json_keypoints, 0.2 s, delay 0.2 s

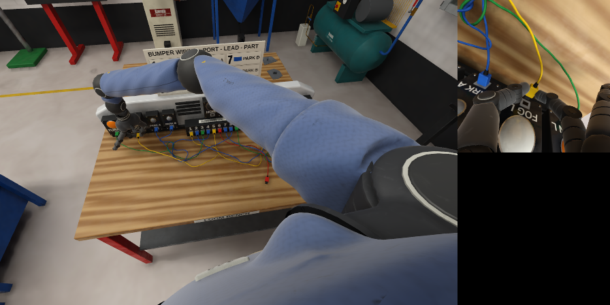R 1001 11 936, 21 -6 -98, -9 99 -8, 66, tips 0 -19 176, 15 125 157, -15 13 177. Base. Head -30 53. Camera 125 -41 1751, 52 -31 -80, -51 -86 0
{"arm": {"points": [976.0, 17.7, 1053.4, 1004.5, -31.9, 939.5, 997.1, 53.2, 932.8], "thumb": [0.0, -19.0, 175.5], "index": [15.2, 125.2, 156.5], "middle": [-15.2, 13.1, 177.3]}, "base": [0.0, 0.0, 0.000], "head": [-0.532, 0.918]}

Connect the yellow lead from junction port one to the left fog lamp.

{"arm": {"points": [989.5, 19.7, 1054.8, 1016.6, -23.4, 940.6, 1011.1, 46.3, 934.6], "thumb": [0.0, -12.5, 173.0], "index": [15.2, 127.1, 154.6], "middle": [-15.2, 1.6, 172.5]}}
